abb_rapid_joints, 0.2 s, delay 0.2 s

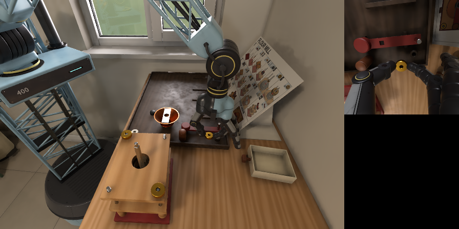R joints -17 49 4 86 -5 44 2, 773 261 911, 0 0 -100, 93 36 0, 24, tips 0 -25 176, 30 98 176, 0 22 178, -30 98 175. Torso joints 555. Camera 912 -141 1364, -46 60 -66, 81 59 -3
MoveAbsJ [-17.5,49.4,4.1,86.5,-4.5,44.2,2.5], vmax, fine, tool0;
g_MoveTo 23.7;
Set_thumb [0.0,-25.2,175.6];
Set_index [30.3,98.0,175.5];
Set_middle [0.0,21.8,177.6];
Set_ring [-30.3,98.2,175.3];
Set_torso [555.1];

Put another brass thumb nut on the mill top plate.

MoveAbsJ [-17.3,48.3,4.1,86.4,-4.4,45.5,2.4], vmax, fine, tool0;
g_MoveTo 8.7;
Set_thumb [0.0,-15.7,172.8];
Set_index [30.3,97.9,175.6];
Set_middle [0.0,8.4,173.3];
Set_ring [-30.3,98.1,175.4];
